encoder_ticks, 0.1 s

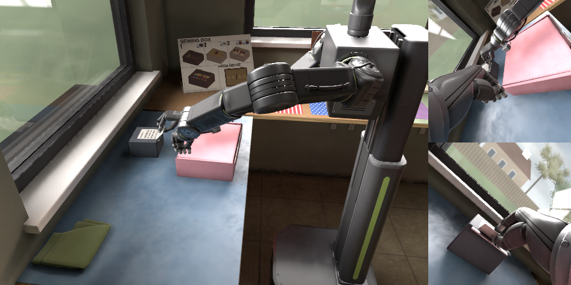R joints 39 3 -42 63 148 33 -118, 711 -20 94, 61 6 -79, 78 8 62, 0, tips 13 34 103, 20 41 105, 3 43 103, -11 41 101, -24 42 91. L joints 111 46 -140 94 -31 21 120, 549 192 148, 5 -7 -100, -50 86 -9, 0, tips 11 -56 95, 17 -34 102, 3 -39 102, -10 -42 102, -23 -44 91. Torso joints 728. Base. Camera 295 1093 753, 15 -84 -52, -98 -17 -1
2490,2085,1566,2761,3731,2423,711,0,13,34,103,20,41,105,3,43,103,-11,41,101,-24,42,91,3306,2571,455,3118,1696,2291,3409,0,11,-56,95,17,-34,102,3,-39,102,-10,-42,102,-23,-44,91,728,0,0,2048

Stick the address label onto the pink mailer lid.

2503,2080,1565,2749,3741,2424,706,0,15,47,97,17,32,101,4,42,103,-10,40,100,-24,41,91,3306,2572,455,3117,1696,2291,3409,0,17,-70,85,15,-22,95,4,-36,100,-10,-42,102,-23,-44,91,728,0,0,2048
